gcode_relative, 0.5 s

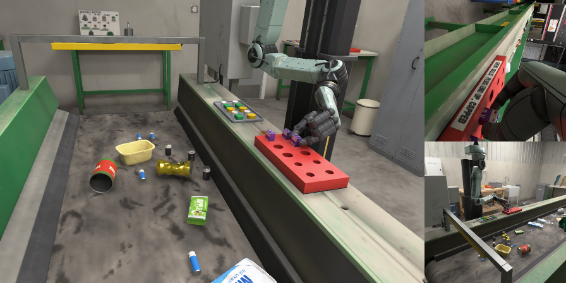R 189 373 254, 83 2 -56, -4 100 -2, 11, tips 21 33 148, 21 75 150, 8 52 84, -14 49 75. Base. Camera 681 1051 590, -30 -86 -41, -95 30 5

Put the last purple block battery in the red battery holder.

G91 G1 X0.4 Y0.0 Z0.1 A0.0 B0.0 C0.0 S13.0
M100 (thumb) 0.0 -5.6 0.8
M100 (index) -0.4 5.3 0.6
M100 (middle) 0.0 0.0 0.9
M100 (ring) 0.0 0.0 0.7
